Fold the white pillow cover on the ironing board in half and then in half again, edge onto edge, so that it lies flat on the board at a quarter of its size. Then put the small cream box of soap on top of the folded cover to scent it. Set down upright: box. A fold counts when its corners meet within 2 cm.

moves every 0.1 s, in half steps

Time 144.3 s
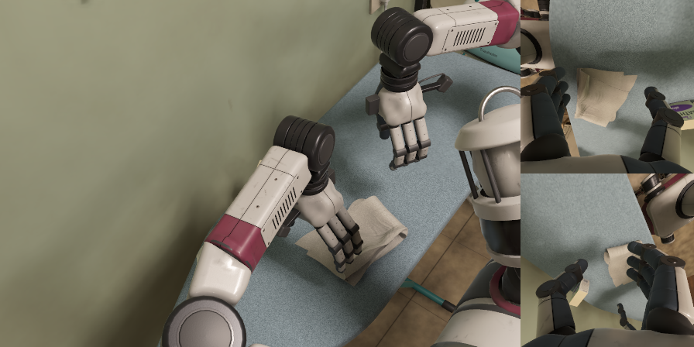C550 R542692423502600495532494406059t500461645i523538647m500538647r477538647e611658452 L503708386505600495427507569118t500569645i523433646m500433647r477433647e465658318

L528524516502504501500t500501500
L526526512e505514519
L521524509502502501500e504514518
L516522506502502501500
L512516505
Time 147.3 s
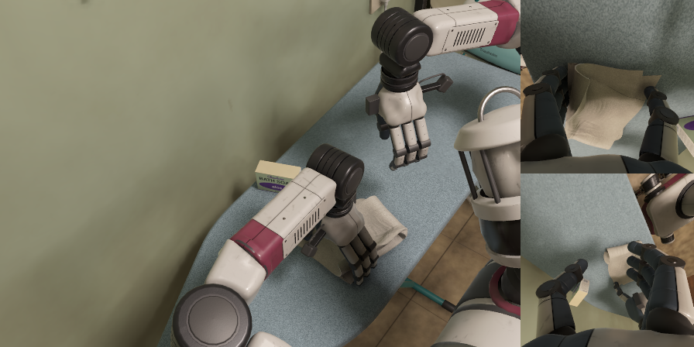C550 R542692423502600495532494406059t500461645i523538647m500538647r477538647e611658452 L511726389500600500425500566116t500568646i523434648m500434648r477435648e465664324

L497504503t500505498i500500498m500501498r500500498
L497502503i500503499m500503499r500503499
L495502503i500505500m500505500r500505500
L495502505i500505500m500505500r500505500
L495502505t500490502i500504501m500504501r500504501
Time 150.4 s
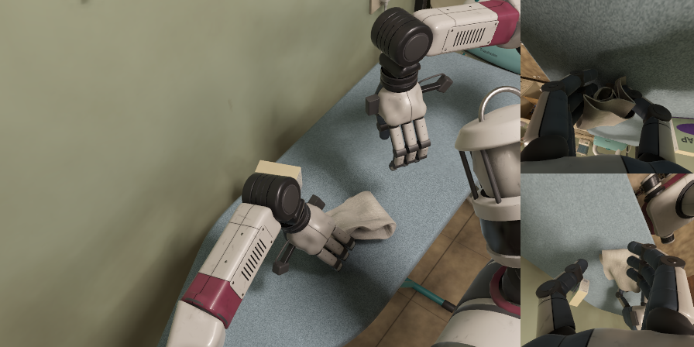C550 R541692423502600495532494406059t500461645i523538647m500538647r477538647e611658452 L508725390539591514429520567030t500526644i523478646m500478646r477478646e455678309

hold
hold
L501504498
L505504497t500502500i500499500m500498500r500499500
L505502497t500504500i500495500m500494500r500495500
L505502495i500494500m500493500r500494500
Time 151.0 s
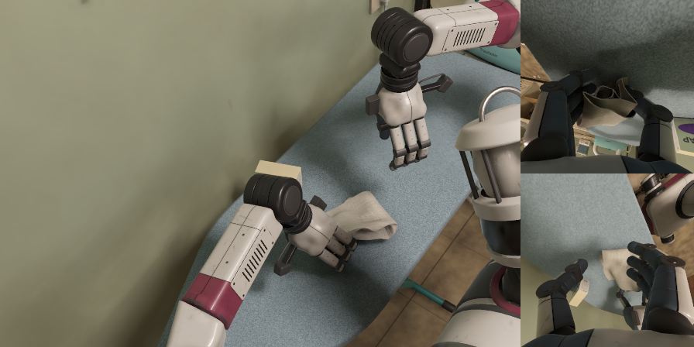C550 R542692423502600495532494406059t500461645i523538647m500538647r477538647e611658452 L508725390539591514429520567034t500528644i523476646m500476646r477476646e455678309

L505502495t500506501i500492500m500492500r500492500
L505502495500502498500
L505502497t500508501i500494500m500494500r500494500
L505502497t500508500
L505502497t500510500i500495500m500495500r500495500
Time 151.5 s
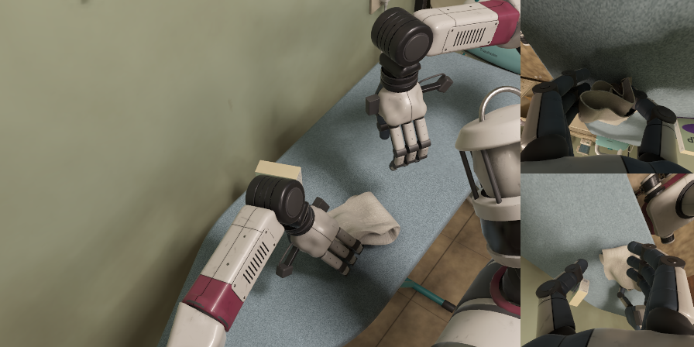C550 R542692423502600495532494406059t500461645i523538647m500538647r477538647e611658452 L510724388539591513430520568050t500535645i523467646m500467646r477467646e455678308

L505502497t500509500r500496500
L503502497t500511500i500495500m500495500r500495500
L503502497t500511500i500496500m500496500r500496500
L503502497t500513500i500494500m500495500r500495500
L503502497m500496500r500496500
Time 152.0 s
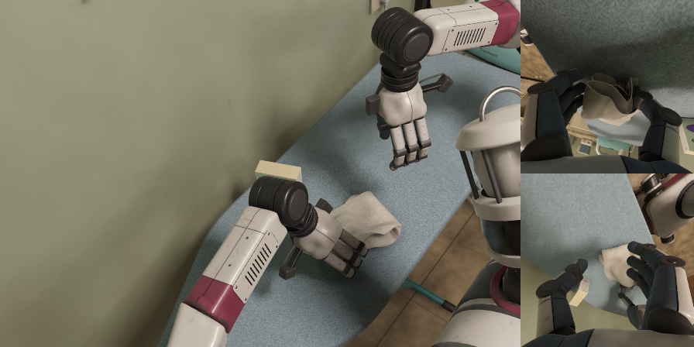C550 R542692423502600495532494406059t500461645i523538647m500538647r477538647e611658452 L511724387539591513430520568067t500544644i523460646m500460646r477460646e454678308

L503502497t500513500i500495500m500495500r500495500
L503502497t500512500i500496500m500495500r500495500
L503502497t500512500i500495500m500495500r500495500
L501504498
Lt500507500
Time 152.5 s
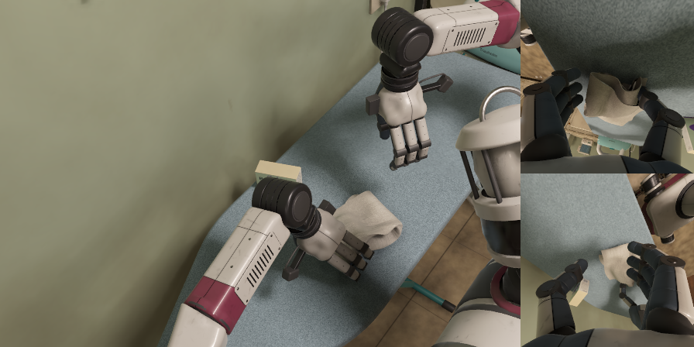C550 R542692423502600495532494406059t500461645i523538647m500538647r477538647e611658452 L512724386539591514430520568082t500553645i523454646m500454646r477454647e454677307

Lt500505500
L498504500t500504500
Lt500503500
Lt500502500
L497504503t500501500
L495504505t500500501
L492504508t500499500
L490504509e499510506
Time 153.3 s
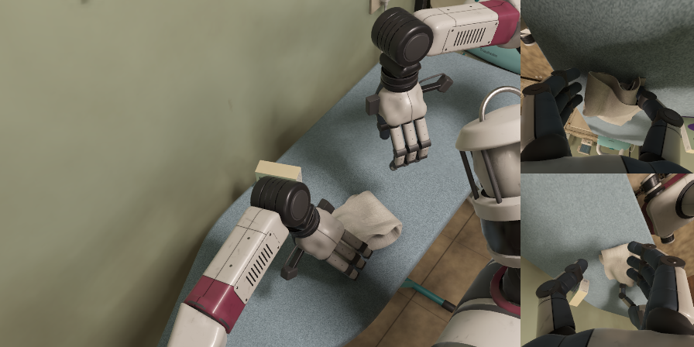C550 R542692423502600495532494406059t500461645i523538647m500538647r477538647e611658452 L511724387539591514430520568079t500551645i523453646m500454646r477454647e455677308

L490504511e499510506
L490504511t500501500e502506508
L490504511
L490504511
L488504511
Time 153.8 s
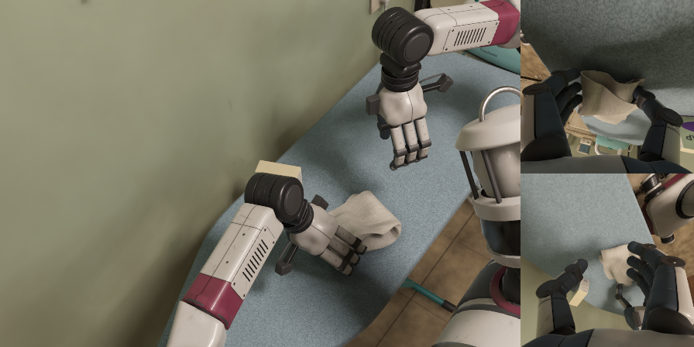C550 R542692423502600495532495406059t500461645i523538647m500538647r477538647e611658452 L509724389539591514430520568077t500548645i523453646m500454646r477453646e455678309

L490504511
hold
Lt500503500
hold
Lt500504500
Lt500507500i500497500m500496500r500496500
L500502500t500508500i500496500
L501502498t500510500m500496500r500496500
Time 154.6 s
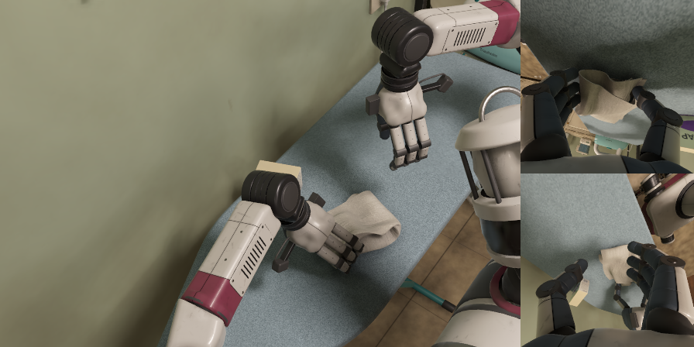C550 R542692423502600495532494406059t500461645i523538647m500538647r477538647e611658452 L508724390539591514430520568081t500550645i523451646m500451646r477451647e455678310

L503502497t500512499i500496500m500496500r500496500
L505502495
L505502495t500513499i500495500m500494500r500495500
L503502495t500509499i500497500m500497500r500497500
L503502495t500512498i500494500m500494500r500494500
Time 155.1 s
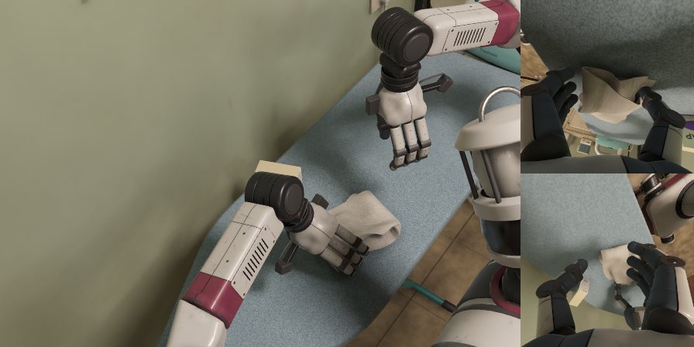C550 R542692423502600495532494406059t500461645i523538647m500538647r477538647e611658452 L509723389539591514430520568097t500560645i523446646m500445647r477446647e455678309

L505502495t500507499i500497500m500497500r500497500
L505502497t500511498i500493500m500493500r500493500
L503502497
L500502500t500506499
L495502503
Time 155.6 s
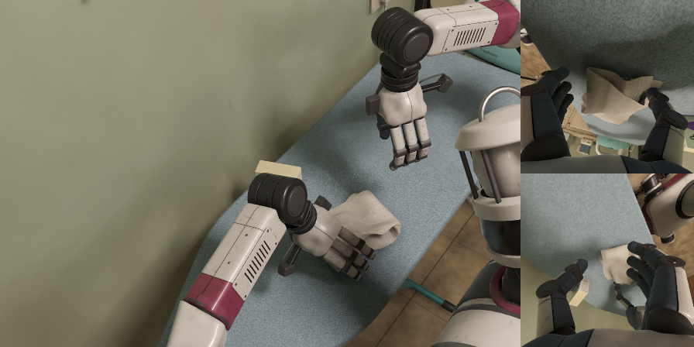C550 R542692423502600495532494406059t500461645i523538647m500538647r477538647e611658452 L510723388539591514430520568116t500571643i523438647m500438647r477438647e455678308

L494504508t500502500
L494504508t500501500
L494506508t500499501
L492506508t500498501
L492506508t500498501
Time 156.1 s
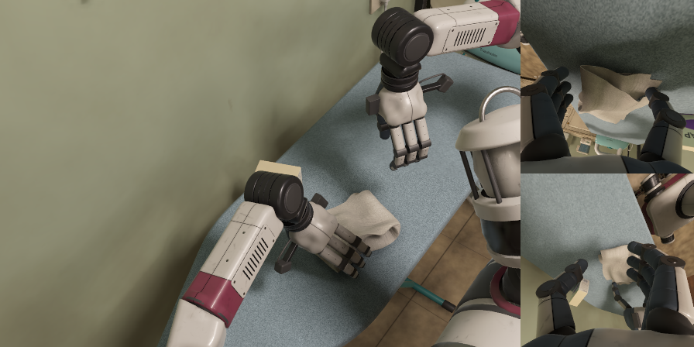C550 R542692423502600495532494406059t500461645i523538647m500538647r477538647e611658452 L509723390539591514430519568114t500568644i523437647m500437647r477438647e455677309

L494506508t500499500
L495506505t500499500
hold
hold
hold
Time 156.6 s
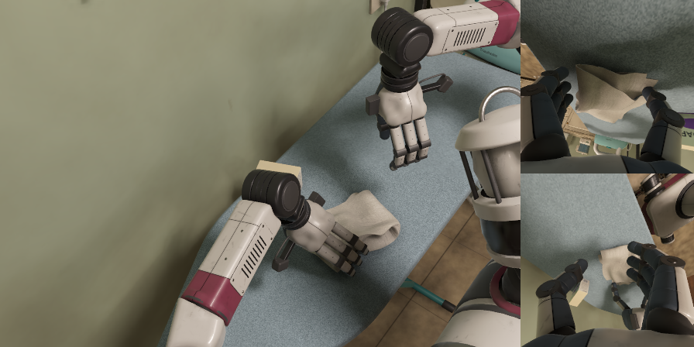C550 R542692423502600495532494406059t500461645i523538647m500538647r477538647e611658452 L508723391538591514429519568109t500564645i523437647m500437647r477438647e455677309

L498506499504500491500
L495506495510500483500
L493506496513500478500
L493506496515500478500
L495508495515500478500
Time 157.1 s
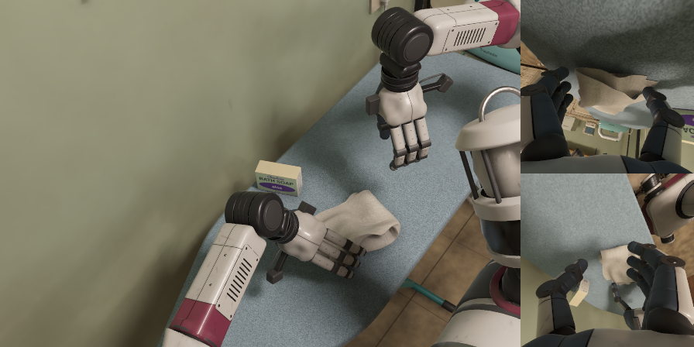C550 R542692423502600495532494406059t500461645i523538647m500538647r477538647e611658452 L507723390549584524432520570110t500565645i523437647m500437647r477438647e452683302

L495506495513500478500
L493506496513500478500
L493508496514500480500
L497506497507500486500
L498506499501500494500
